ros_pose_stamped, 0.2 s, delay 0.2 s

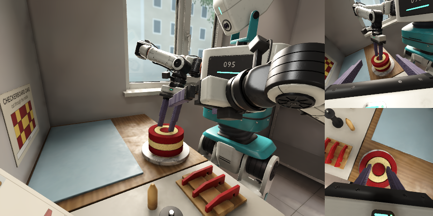R 370 -123 970, 31 1 -95, 4 -100 0, 57. L 419 60 1102, -34 -86 -38, -88 43 -19, 128. Base. Camera 752 323 1209, -61 -75 -26, -78 62 2
right_pose: {position: {x: 0.3701, y: -0.1230, z: 0.9697}, orientation: {x: -0.987, y: -0.020, z: -0.158, w: 0.004}}
right_gripper: {position: 0.0567}
left_pose: {position: {x: 0.4194, y: 0.0598, z: 1.1022}, orientation: {x: 0.395, y: -0.731, z: 0.358, w: 0.426}}
left_gripper: {position: 0.1280}
base: {forward: 0.0000, left: 0.0000, turn_left: 0.000}

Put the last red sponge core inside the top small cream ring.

right_pose: {position: {x: 0.3569, y: -0.1236, z: 1.0110}, orientation: {x: -0.987, y: -0.020, z: -0.159, w: 0.004}}
right_gripper: {position: 0.0882}
left_pose: {position: {x: 0.4194, y: 0.0598, z: 1.1023}, orientation: {x: 0.395, y: -0.731, z: 0.358, w: 0.426}}
base: {forward: -0.0002, left: 0.0000, turn_left: 0.000}
